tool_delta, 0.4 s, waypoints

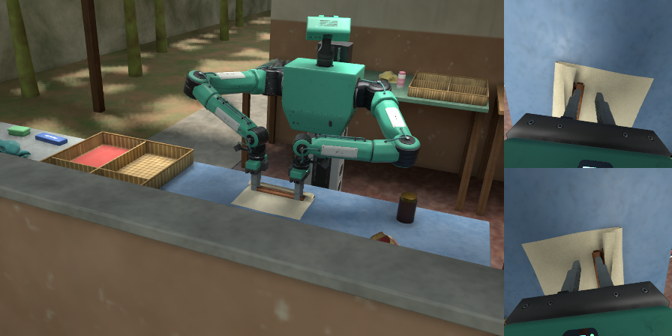R 37 867 1740, 1 100 1, 40 -1 92, 28. L 202 868 1670, 0 100 0, -40 0 -92, 28. Base. Camera 903, 1 41 91, 100 -2 0

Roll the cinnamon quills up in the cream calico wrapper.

R500489501500500500500 L500512500500500500500 B500500500
